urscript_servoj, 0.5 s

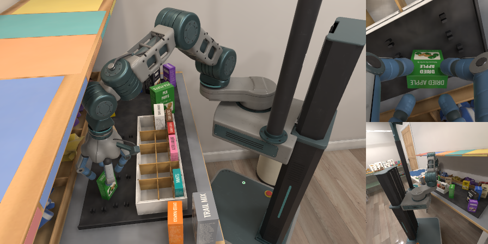R joints -29 -53 43 75 15 59 11, 319 557 113, 14 4 -99, 50 86 10, 54, tips 0 -37 158, 37 0 157, 0 36 157, -37 0 158. Torso joints 591. Base. Camera -158 868 704, 42 -66 -62, -85 -53 -1
servoj([-0.5112, -0.9329, 0.7445, 1.3080, 0.2552, 1.0213, 0.1866])
rq_move(169)
set_thumb([0.000, -0.037, 0.158])
set_index([0.037, 0.000, 0.157])
set_middle([0.000, 0.036, 0.157])
set_ring([-0.037, 0.000, 0.158])
set_torso([0.591])
set_base([0.000, 0.000, 0.0000])

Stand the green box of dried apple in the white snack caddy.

servoj([-0.5056, -0.9276, 0.7934, 1.3141, 0.2297, 0.9663, 0.1991])
set_index([0.037, 0.000, 0.158])
set_middle([0.000, 0.037, 0.158])
set_base([0.000, 0.000, -0.0002])
